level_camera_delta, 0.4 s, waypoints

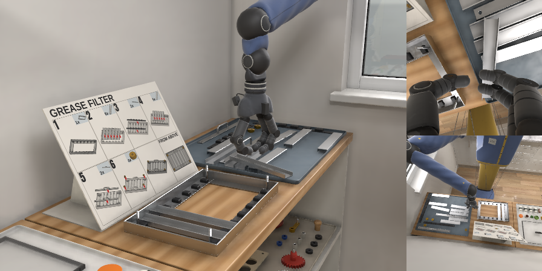R 141 414 1250, 0 100 0, 81 0 59, 16, tips 0 -20 159, 15 18 160, -15 18 160. Base. Camera 488, 0 28 96, 100 1 0

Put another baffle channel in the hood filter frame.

R514510545500491501515t500492500i500507500m500507500 B500500500
